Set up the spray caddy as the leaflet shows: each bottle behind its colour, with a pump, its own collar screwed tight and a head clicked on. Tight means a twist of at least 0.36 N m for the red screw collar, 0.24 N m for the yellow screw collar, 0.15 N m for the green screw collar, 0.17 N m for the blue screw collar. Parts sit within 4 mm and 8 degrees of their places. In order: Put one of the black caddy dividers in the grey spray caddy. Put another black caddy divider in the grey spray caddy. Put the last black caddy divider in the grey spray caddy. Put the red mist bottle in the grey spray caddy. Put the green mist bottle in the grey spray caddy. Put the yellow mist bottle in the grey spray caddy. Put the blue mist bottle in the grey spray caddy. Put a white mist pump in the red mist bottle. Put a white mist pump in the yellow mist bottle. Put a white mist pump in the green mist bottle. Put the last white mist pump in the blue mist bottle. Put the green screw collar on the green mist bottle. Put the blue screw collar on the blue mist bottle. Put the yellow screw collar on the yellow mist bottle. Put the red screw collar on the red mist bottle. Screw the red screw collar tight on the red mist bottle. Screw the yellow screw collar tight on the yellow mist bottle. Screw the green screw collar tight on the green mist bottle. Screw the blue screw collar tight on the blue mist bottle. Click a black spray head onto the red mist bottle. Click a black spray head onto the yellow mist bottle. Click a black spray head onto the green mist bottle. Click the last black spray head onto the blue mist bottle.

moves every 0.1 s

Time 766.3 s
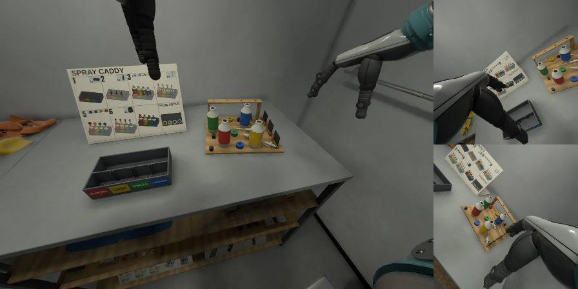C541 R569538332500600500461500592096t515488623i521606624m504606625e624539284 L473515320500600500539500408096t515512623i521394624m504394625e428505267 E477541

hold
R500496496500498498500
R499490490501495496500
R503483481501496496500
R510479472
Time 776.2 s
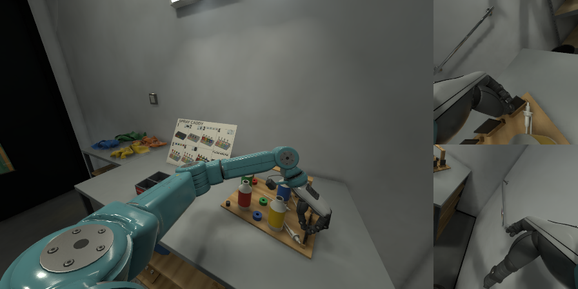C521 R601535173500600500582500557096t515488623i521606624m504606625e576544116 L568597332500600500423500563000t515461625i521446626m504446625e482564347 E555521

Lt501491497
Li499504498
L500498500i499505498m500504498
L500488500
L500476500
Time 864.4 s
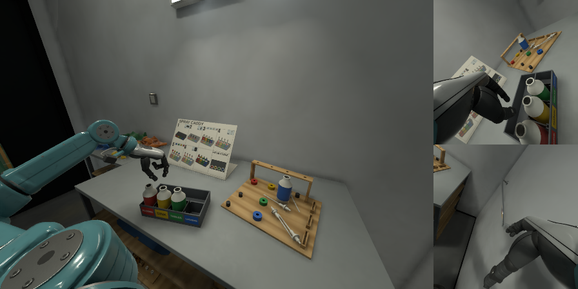C521 R601535173500600500582500557096t515488623i521606624m504606625e576545116 L448574368510599506419512442007t515469624i515437625m506457570e390555296 E555521

L493500527496483503500m500500502e504488516
L493502526497483503500m500500502
L494505524497483503500m500500502
L495510521496483503500m500500502
L496514518496484503500
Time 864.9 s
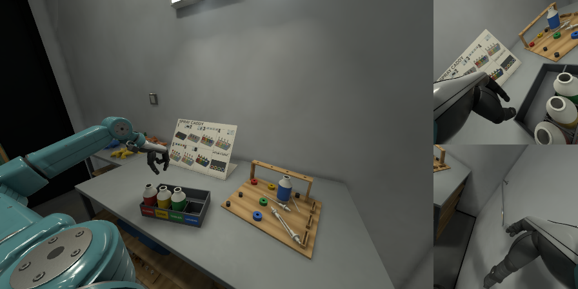C521 R601535173500600500582500557096t515488623i521606624m504606625e576545116 L444577382503600500441502419008t515469624i515437625m506456573e392549304 E555521

L496518515497484503500
L497522512497483503500
L498525510497483503500
L498525509497484503500
L499520507497487502500e504500508
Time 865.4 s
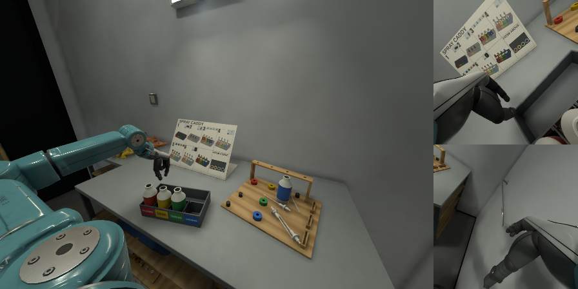C521 R601535173500600500582500557096t515488623i521606624m504606625e576545116 L442588388499600493469493405007t515469624i515437625m506457574e394545309 E555521

L499515505498491501500
L499508502499495501500
hold
L500500500
hold
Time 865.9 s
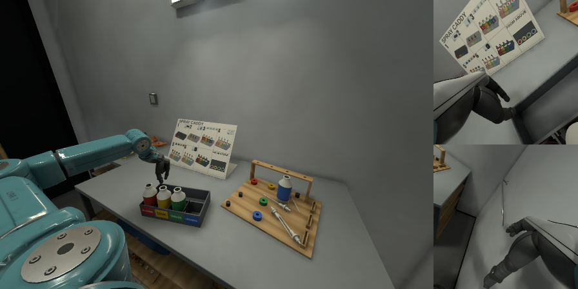C521 R601535173500600500582500557096t515488623i521606624m504606625e576545116 L442592389498600491478491403007t515469624i515437625m506457574e395545310 E555521

L500502500
L500510500
L500517500
L500518500500501500500
L500514500
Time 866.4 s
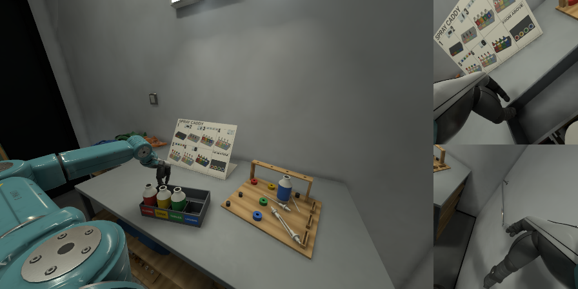C521 R601535173500600500582500557096t515488623i521606624m504606625e576545116 L442598389498600491477491403007t515469624i515437625m506457574e395545310 E555521

L500508500
hold
L500500500
Lt500498500i500501500
Lt500496500i500503500
hold
Lt500497500i500503500
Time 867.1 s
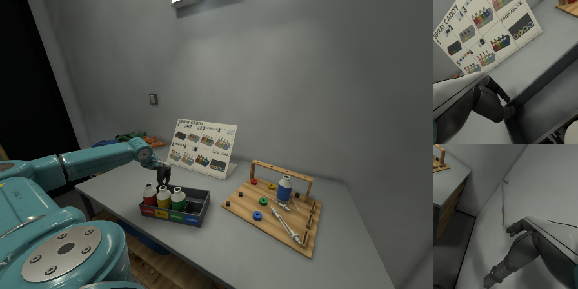C521 R601535173500600500582500557096t515488623i521606624m504606625e576545116 L442600389498600491477491403004t515467624i515439625m506457574e395545311 E555521

Lt500497500i500503500
Lt500497500i500503500
Lt500497500i501504500
Lt500497500
Lt500501500i501504500
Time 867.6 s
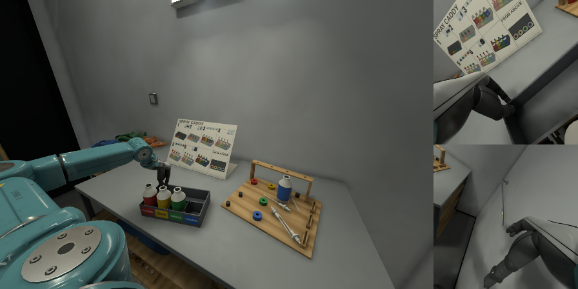C521 R601535173500600500582500557096t515488623i521606624m504606625e576545116 L442600389498600491477491403000t515463624i516443625m506457574e395545311 E555521

Li500504500
hold
Lt500501500i500504500
Lt500495499i500504499
Lt501485495i502513494m500500497
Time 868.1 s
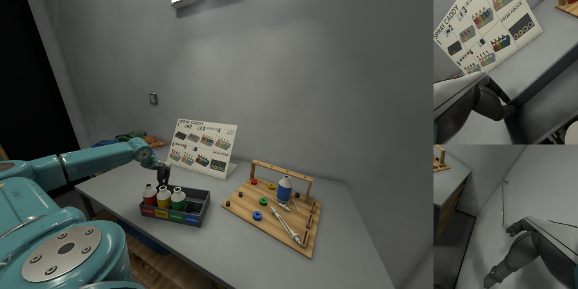C521 R601535173500600500582500557096t515488623i521606624m504606625e576545116 L442600389498600491477491403000t515464624i516447626m506457574e395545311 E555521

Lt502476491i504521489
Lt503476490i505522488m500500497
L499500501i505522488m500500497
L496500506500502500500m500500497
L492500512500504500500i504522489m500500497
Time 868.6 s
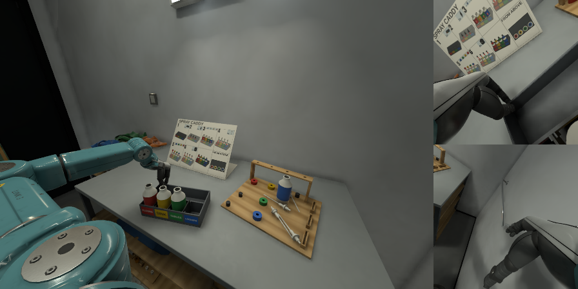C521 R601535173500600500582500557096t515488623i521606624m504606625e576545116 L441600390498600491476491403000t516462624i517449624m507456569e395545311 E555521

L489500516500505500500t502476489i504521489m500500497
L489500517500506500500
L489500517501506500500m500500497
L489499518501506500500e506506511
L490499519500507501500e507507511
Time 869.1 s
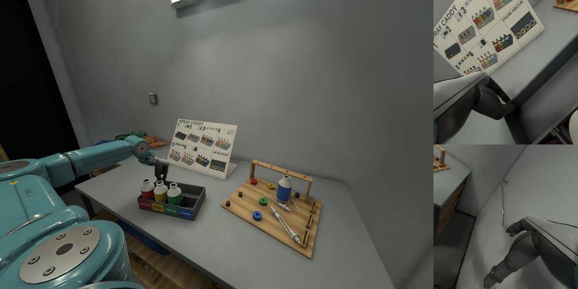C521 R601535173500600500582500557096t515488623i521606624m504606625e576545116 L437600398497600492467491406000t517462624i517449624m507456566e398547315 E555521

L491500519500507500500m500499498
L493499518500506500500
L493499519501506500500
L494500519501506500500
L495500518500505500500
